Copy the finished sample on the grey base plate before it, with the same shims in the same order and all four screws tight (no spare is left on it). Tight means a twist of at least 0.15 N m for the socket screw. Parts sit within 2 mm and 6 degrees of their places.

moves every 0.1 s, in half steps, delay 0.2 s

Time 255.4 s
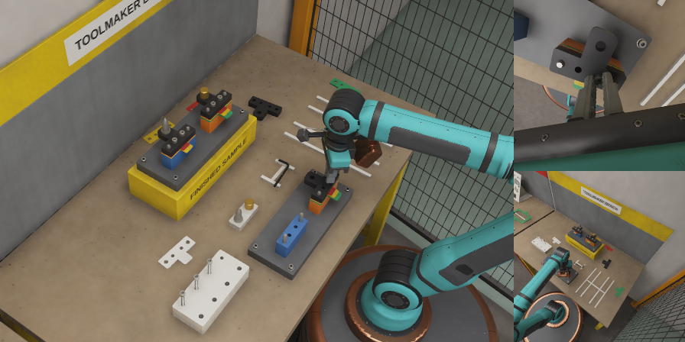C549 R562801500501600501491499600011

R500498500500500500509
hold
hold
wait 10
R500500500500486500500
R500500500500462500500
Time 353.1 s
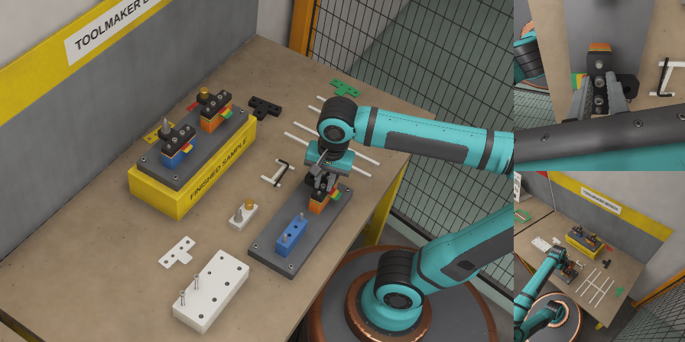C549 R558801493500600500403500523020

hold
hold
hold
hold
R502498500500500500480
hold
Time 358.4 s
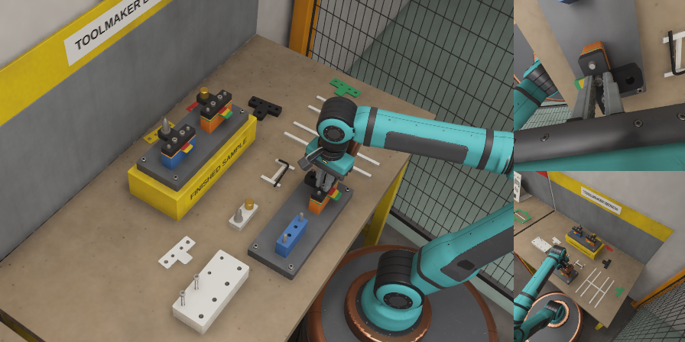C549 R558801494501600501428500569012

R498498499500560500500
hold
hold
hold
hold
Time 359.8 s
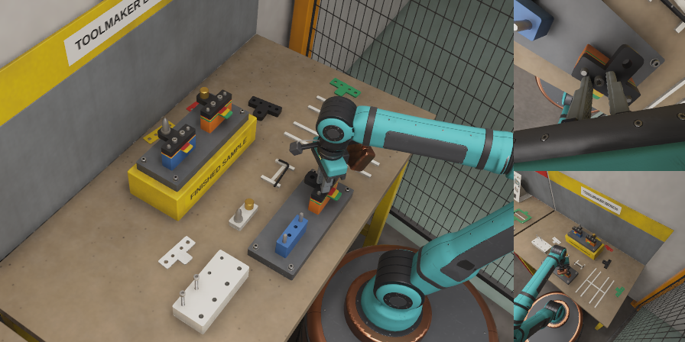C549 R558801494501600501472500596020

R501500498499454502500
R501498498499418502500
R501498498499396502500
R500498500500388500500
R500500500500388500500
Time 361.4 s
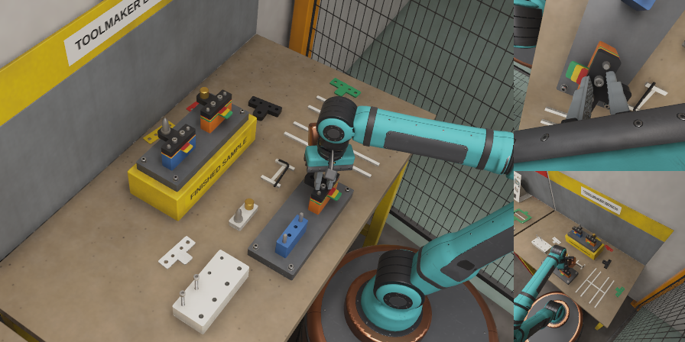C549 R558801494500600501401500489020

hold
R500500500500512500500
R500500500500546500500
R500498500500582500500
R500498500500604500500
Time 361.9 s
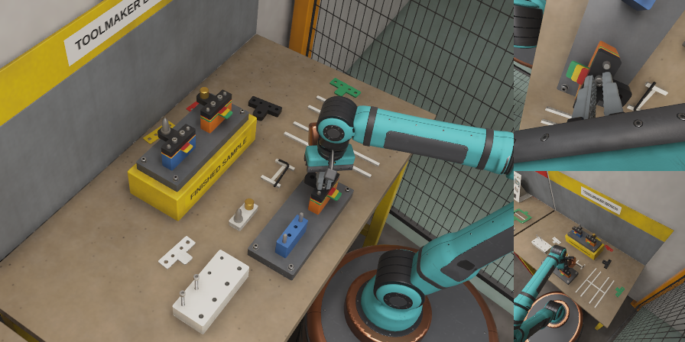C549 R558801494500600500400500490011

R500498500502612500500
R500500500502612499500
R500500500500612500500
R500500500500612500500
R500498500500602500500
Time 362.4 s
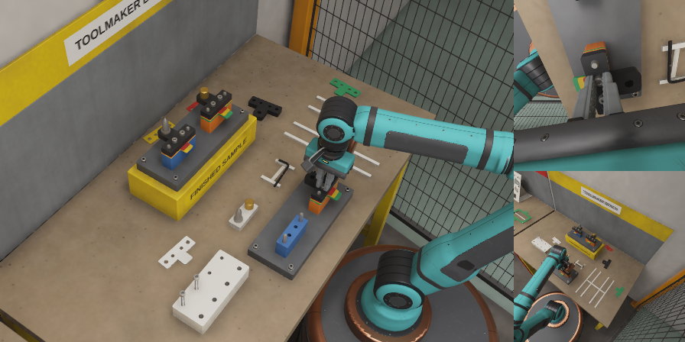C549 R558801494501600501420500560011

R500498500500568500500
hold
hold
hold
hold
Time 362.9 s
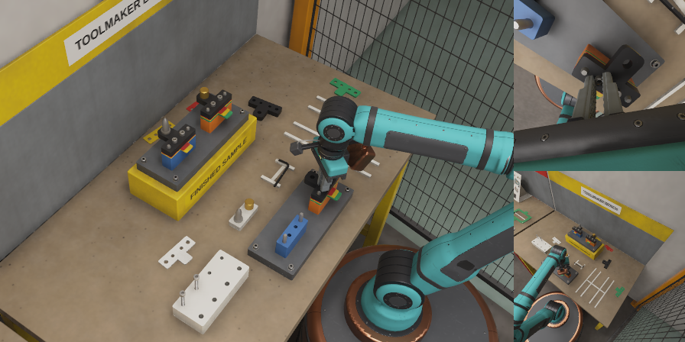C549 R558801494501600500471500596011

R500498500500500500515
R500498500500500500509
hold
R501500498
R501500498500488500500
R501498498500454500500
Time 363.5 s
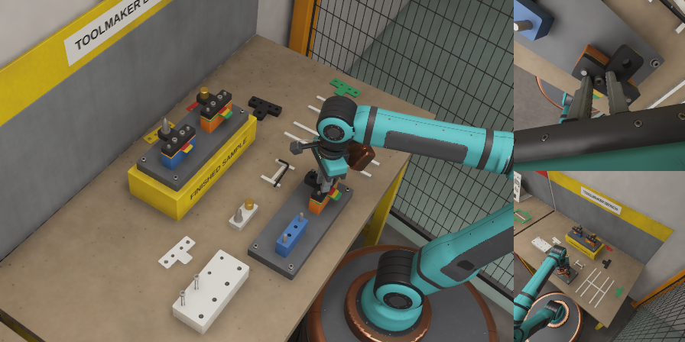C549 R558801494501600500472500596020

R500498500500418500500
R500498500500396500500
R500498500500388500500
R501498498500388500500
R502498499500388500500
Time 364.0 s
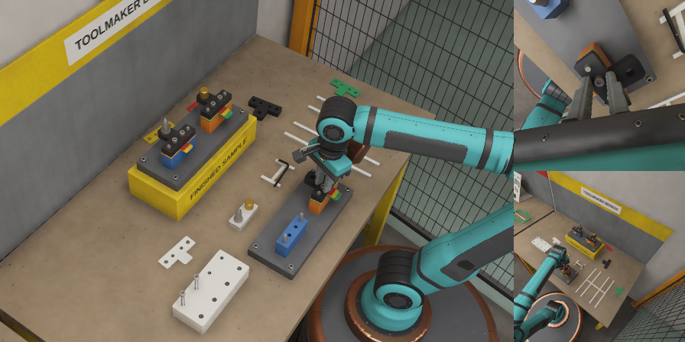C549 R557801494501600500436500577020

R502500499500388500500
R500500500500398500500
R500500500500432502500
R500498500
hold
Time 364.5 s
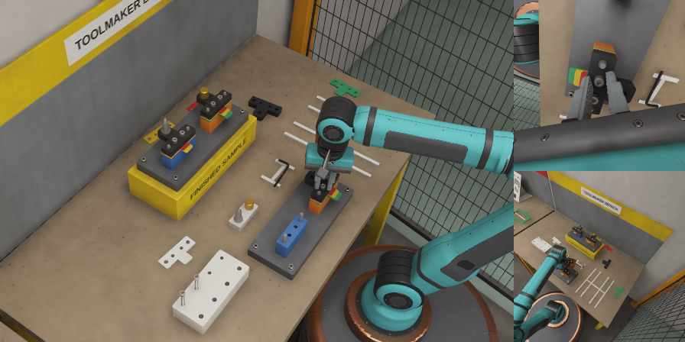C549 R558801494501600501400501503020

hold
hold
R500498500500500500480
hold
hold
hold
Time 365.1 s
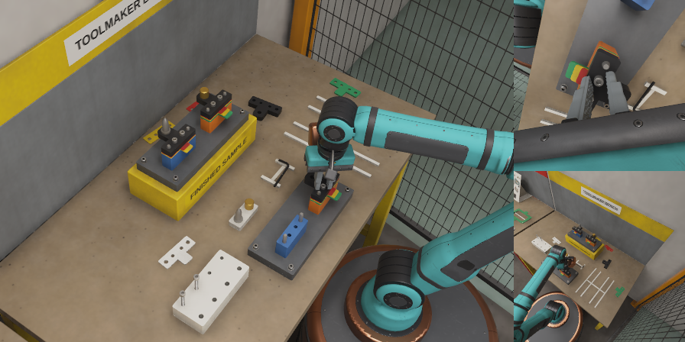C549 R557801494500600501401500489017

R500500500500512500500
R500498500500546500500
R500498500500582500500
R500498498500604500500
R500500500500612500500
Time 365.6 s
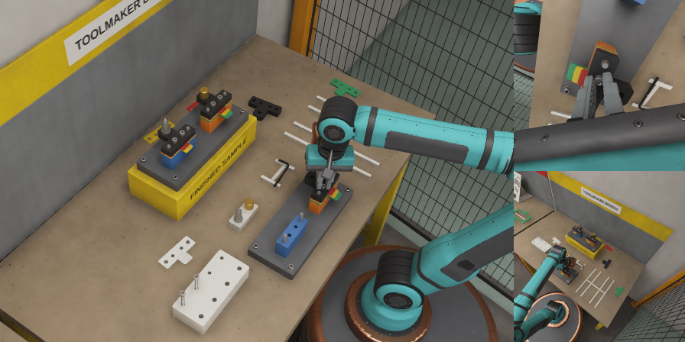C549 R558801494500600501400500505012

R499500498500612500500
R499500498500614500500
R499500498500614500500
R500498500500500500500
hold
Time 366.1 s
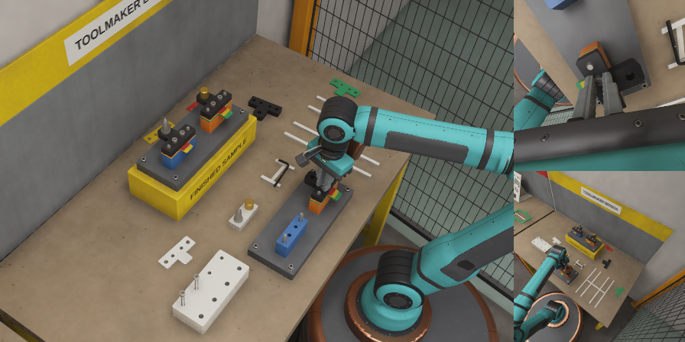C549 R558801494500600501438500578011

hold
hold
hold
hold
R500498500500504500500
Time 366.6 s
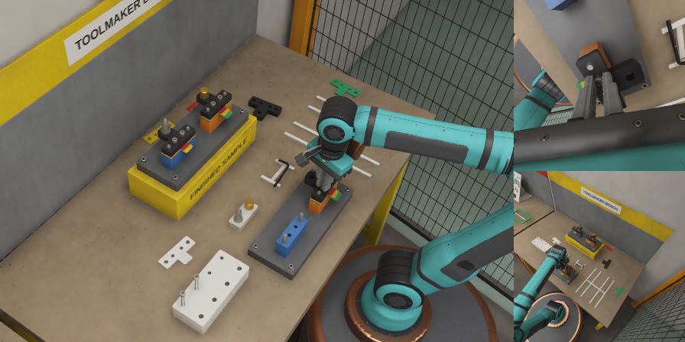C549 R558801494501600501431500573011

R501498499500510500500
R503498500500516500500
R503498500500516500500
R503498500500516500500
R501498498500498500500
hold
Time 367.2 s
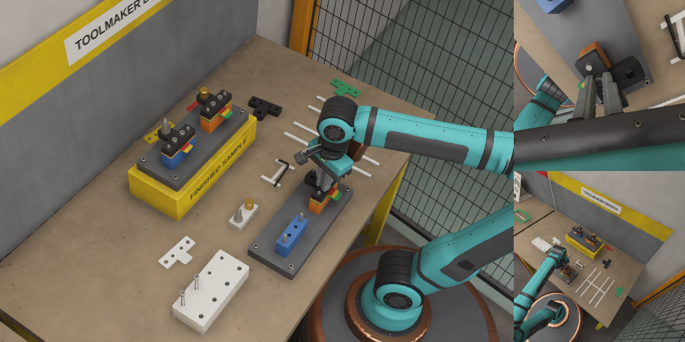C549 R558801494500600501438500578011

hold
hold
hold
R500498500500504500500
R500500500500506500500
R500500500500510500500
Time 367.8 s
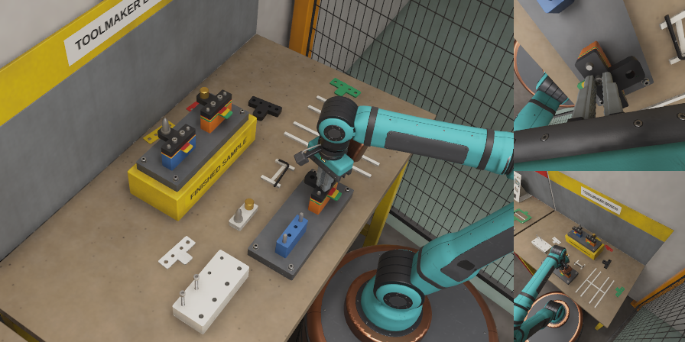C549 R558801494500600501436500577011

R500500500500510500500
R501500498500512500500
R503500500500510500500
R503500500500508500500
hold
